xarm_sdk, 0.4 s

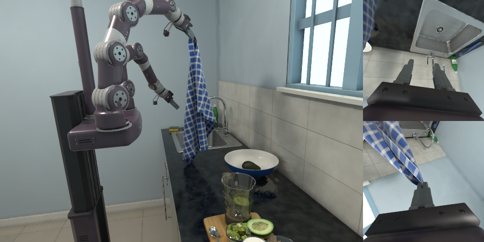R 451 219 1673, 60 63 -50, -48 78 41, 2. L 372 505 1247, 62 22 -75, -19 97 12, 50. Camera 213 -1038 1513, 12 96 -24, 99 -14 -6
right.set_servo_cartesian([450.9, 218.7, 1673.4, 140.3, 49.7, 179.1])
right.set_gripper_position(18)
left.set_servo_cartesian([371.7, 505.0, 1246.8, 170.6, 40.5, -174.9])
left.set_gripper_position(452)

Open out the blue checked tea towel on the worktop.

right.set_servo_cartesian([451.5, 216.0, 1676.9, 128.6, 37.7, 162.5])
right.set_gripper_position(0)
